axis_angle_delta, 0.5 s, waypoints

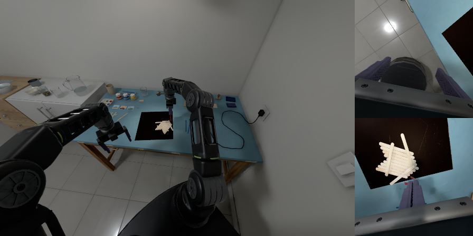R 598 -423 111, 0 0 -100, 80 -60 0, 1. L 516 -9 171, 0 0 -100, 0 -100 0, 110. Camera 36 -51 764, 54 -42 -73, -62 -79 0

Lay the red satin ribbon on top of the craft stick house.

right position: -1.7 6.8 -6.5; rotation: 0.32 0.02 0.95 0.9; gripper: 0.0
left position: 0.0 0.0 0.0; rotation: -0.80 -0.60 0.03 0.1
